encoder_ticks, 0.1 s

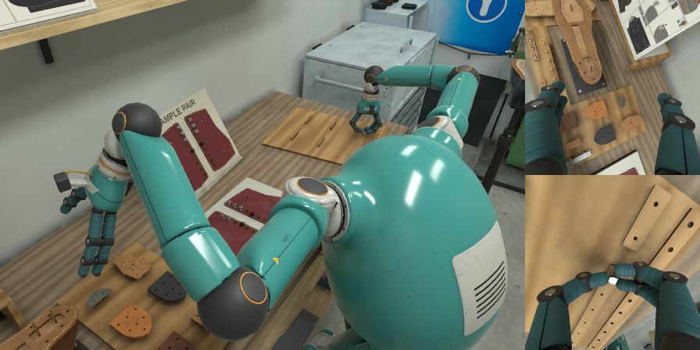R joints 82 98 -65 95 -80 78 -38, 481 -476 844, 1 0 -100, -56 -83 0, 7, tips 0 -13 129, 12 10 130, -12 12 130. L joints 117 146 -62 119 -94 104 -6, 244 625 1129, 20 54 -82, 98 -7 19, 126, tips 0 75 145, 12 -74 147, -12 -74 147. Torso joints 391. Base. Camera -338 676 1611, 64 -50 -58, -62 -79 0
2983,3167,1306,3126,1133,2932,1616,7,0,-13,129,12,10,130,-12,12,130,3381,3714,1344,3401,981,3236,1984,126,0,75,145,12,-74,147,-12,-74,147,391,0,0,2048

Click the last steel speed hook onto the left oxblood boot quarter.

2989,3170,1310,3126,1136,2942,1615,3,0,-11,128,12,9,129,-12,9,130,3381,3714,1344,3401,981,3236,1984,126,0,75,145,12,-74,147,-12,-74,147,391,0,0,2048
